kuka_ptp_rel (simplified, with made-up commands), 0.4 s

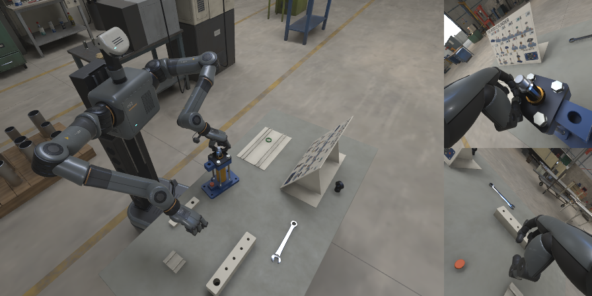R joints 91 95 -119 114 53 -28 63, 579 -379 936, 0 0 -100, 100 0 0, 14, tips 17 26 108, 26 67 109, 6 44 75, -13 41 67. L joints 94 42 -95 118 59 -91 132, 533 4 981, 4 -1 -100, -85 -53 -3, 0, tips 16 -38 105, 25 -57 107, 6 -45 63, -14 -43 56. Torso joints 662. Base. Camera 912 -753 1839, -31 64 -70, 92 39 -6

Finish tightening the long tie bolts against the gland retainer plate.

R: PTP_REL {A1 -0.03, A2 -0.12, A3 -0.02, A4 -0.17, A5 0.12, A6 0.08, A7 -0.07}
R: GRIP(13.6)
L: PTP_REL {A1 -0.15, A2 0.79, A3 -0.37, A4 0.62, A5 -1.46, A6 1.37, A7 -1.68}
